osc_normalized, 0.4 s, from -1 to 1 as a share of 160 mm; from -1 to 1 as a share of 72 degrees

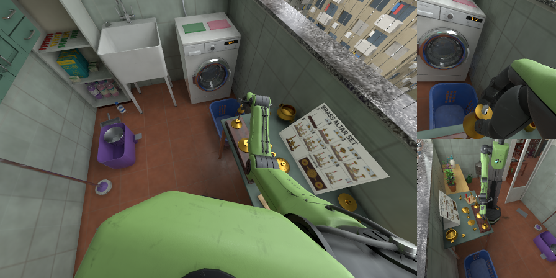R 695 -85 259, 14 23 -96, 98 -16 11, 14, tips 16 32 124, 24 62 126, 5 59 124, -10 43 56. Base. Camera 114 11 884, 47 9 -88, 18 -98 0

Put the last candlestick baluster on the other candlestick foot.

[0.000, -0.002, -0.226, 0.059, -0.013, -0.070, 1.00, 0.000, 0.000, 0.000, 0.000, 0.000, 0.000, 0.002, 0.007, 0.007, 0.000, 0.000, 0.000, 0.000, 0.000, 0.000]
